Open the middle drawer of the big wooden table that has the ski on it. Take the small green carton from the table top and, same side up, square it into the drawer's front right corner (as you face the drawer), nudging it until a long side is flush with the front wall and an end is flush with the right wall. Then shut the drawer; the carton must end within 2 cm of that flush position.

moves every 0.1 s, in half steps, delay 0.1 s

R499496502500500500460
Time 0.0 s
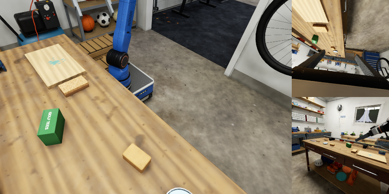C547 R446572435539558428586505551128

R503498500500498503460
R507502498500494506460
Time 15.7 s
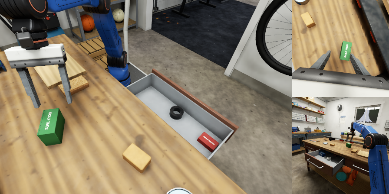C547 R426601332507594467403499476082

R480492493
R494494498500502500500
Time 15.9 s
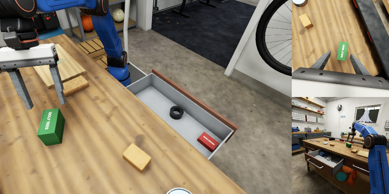C547 R422600331508594467403500476082

R499496502
hold
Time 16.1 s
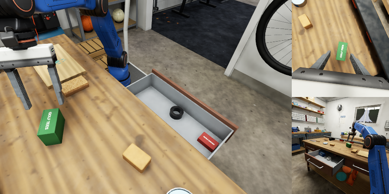C547 R422600331508594468403500477082

hold
R500502500
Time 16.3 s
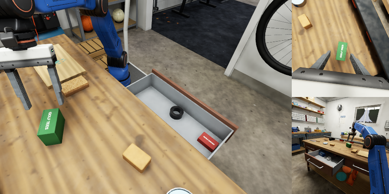C547 R422600331508594467403500477082

R498512499
R497530495500502500500
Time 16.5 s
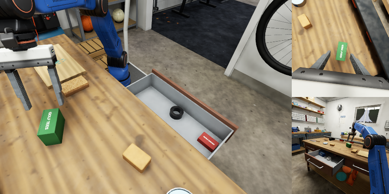C547 R422602330508594468403500477082

R494548489
R496562483500504500500
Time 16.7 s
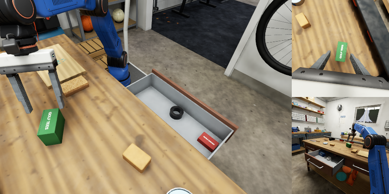C547 R422605329508594468402500478082

R497564482
R502550486
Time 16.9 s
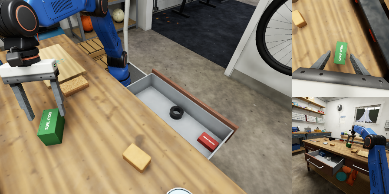C547 R421612327507594468402501479082

R502532491
R503512497
